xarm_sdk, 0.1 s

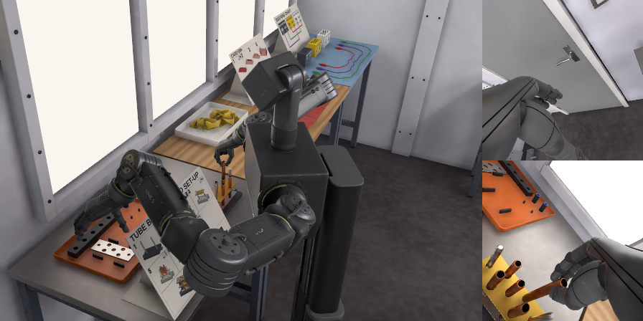R 144 -533 1021, 4 -1 -100, 96 -28 4, 7, tips 12 28 104, 20 45 105, 6 49 106, -9 36 49, -18 34 44. L 493 165 1297, 0 0 -100, -100 0 0, 81, tips 13 10 103, 18 -89 104, 3 -90 105, -11 -90 102, -24 -88 86. Base. Camera 322 1103 2071, -13 -84 -53, -99 12 4
right.set_servo_cartesian([144.1, -532.8, 1021.4, 177.5, -0.1, 73.9])
right.set_gripper_position(70)
right.move_thumb(11.6, 27.8, 104.0)
right.move_index(20.3, 44.9, 104.7)
right.move_middle(5.9, 49.2, 105.8)
right.move_ring(-8.7, 35.6, 48.7)
right.move_little(-17.9, 34.0, 44.2)
left.set_servo_cartesian([493.0, 165.1, 1297.0, 179.9, 0.0, -90.0])
left.set_gripper_position(850)
left.move_thumb(12.7, 10.4, 103.3)
left.move_index(17.7, -89.1, 104.2)
left.move_middle(3.4, -89.6, 105.2)
left.move_ring(-10.5, -90.1, 102.1)
left.move_little(-23.7, -87.9, 85.7)
base.move(0.0, 0.0, 0.0)

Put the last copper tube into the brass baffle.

right.set_servo_cartesian([142.0, -532.4, 1018.3, 177.5, -0.1, 73.9])
right.set_gripper_position(0)
right.move_thumb(12.6, 33.8, 102.1)
right.move_index(19.6, 42.6, 103.9)
right.move_middle(5.7, 45.3, 104.3)
right.move_ring(-8.8, 35.5, 47.9)
right.move_little(-18.3, 34.2, 43.7)
left.set_servo_cartesian([493.0, 165.1, 1297.1, 179.9, 0.0, -90.0])
base.move(0.2, 0.0, 0.0)
